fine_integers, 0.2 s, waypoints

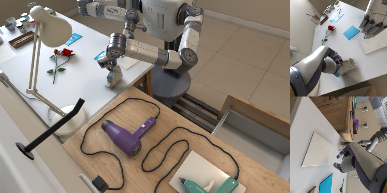R 434 -24 808, 55 -34 -77, 53 85 0, 8, tips 15 31 125, 15 63 126, 7 43 75, -10 40 66, -22 39 60. L 589 66 853, 0 -1 -100, -7 100 -1, 0, tips 16 -42 123, 24 -55 125, 6 -54 124, -10 -43 56, -22 -42 51. Base. Camera 955 670 1445, -43 -45 -78, -65 76 -8
43380,-2445,80834,6736,23643,-2445,758,1476,3062,12488,1519,6301,12561,654,4337,7455,-983,3987,6598,-2167,3931,5976,58856,6624,85251,1099,-31378,190,0,1562,-4213,12307,2362,-5472,12504,606,-5357,12442,-968,-4272,5598,-2197,-4176,5108,0,0,0

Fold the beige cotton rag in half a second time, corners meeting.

43402,-2462,80815,6738,23644,-2447,798,1471,3074,12487,1519,6318,12617,650,4330,7457,-988,4001,6590,-2144,3920,6000,58899,6530,85240,1098,-31379,191,39,1655,-4993,12012,2257,-4956,12322,581,-4961,12240,-972,-4214,5658,-2136,-4098,5175,0,0,0
